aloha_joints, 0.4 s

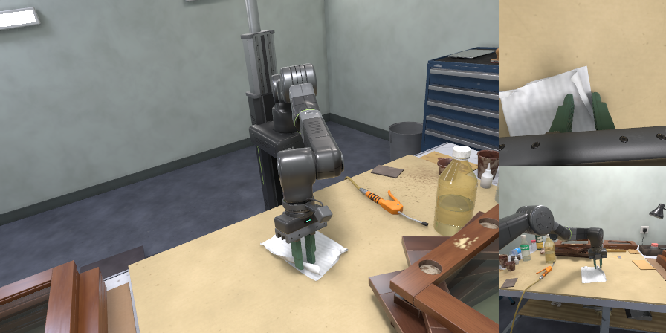R joints 24 83 15 -1 72 -32, 772 -396 825, 15 -8 -98, 13 -99 10, 25. Torso joints 460. Camera 1288 -685 1356, -85 32 -42, 41 90 -15
[0.425, 1.445, 0.259, -0.011, 1.262, -0.563, 0.22, 0.460]

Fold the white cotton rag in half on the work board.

[0.425, 1.427, 0.259, -0.011, 1.279, -0.563, 0.23, 0.460]
